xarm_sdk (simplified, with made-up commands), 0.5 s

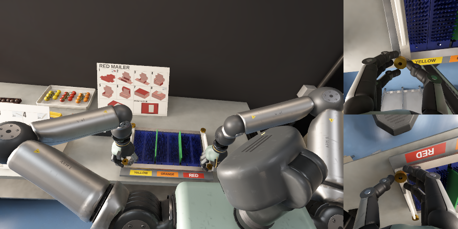R 391 -61 52, 5 -1 -100, 22 98 0, 30, tips 0 -23 146, 23 13 144, 0 25 147, -23 13 145. L 395 332 51, 4 0 -100, -21 -98 -1, 27, tips 0 21 144, 23 -13 145, 0 -24 147, -23 -6 142. Base. Camera -83 214 806, 73 -9 -68, -2 -99 11
right.set_servo_cartesian([390.8, -61.1, 51.8, -180.0, 3.2, 167.5])
right.set_gripper_position(204)
right.move_thumb(0.0, -23.3, 145.7)
right.move_index(23.0, 13.5, 144.4)
right.move_middle(0.0, 24.6, 147.4)
right.move_ring(-23.0, 12.5, 145.0)
left.set_servo_cartesian([395.3, 332.2, 50.8, -179.3, -2.1, -12.2])
left.set_gripper_position(185)
left.move_thumb(0.0, 20.6, 144.0)
left.move_index(23.0, -13.0, 145.0)
left.move_middle(0.0, -24.4, 147.1)
left.move_ring(-23.0, -5.6, 141.9)
base.move(0.0, 0.0, 0.0)

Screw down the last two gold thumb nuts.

right.set_servo_cartesian([391.0, -60.5, 52.0, -176.9, 1.8, 230.9])
right.set_gripper_position(227)
right.move_thumb(0.0, -27.2, 144.7)
right.move_index(23.0, 23.5, 146.3)
right.move_middle(0.0, 24.5, 146.6)
right.move_ring(-23.0, 23.9, 146.2)
left.set_servo_cartesian([395.9, 332.0, 50.9, -181.8, -1.5, 51.0])
left.set_gripper_position(228)
left.move_thumb(0.0, 26.5, 145.0)
left.move_index(23.0, -23.5, 146.1)
left.move_middle(0.0, -25.1, 146.6)
left.move_ring(-23.0, -23.1, 146.0)
base.move(0.1, 0.1, 0.0)
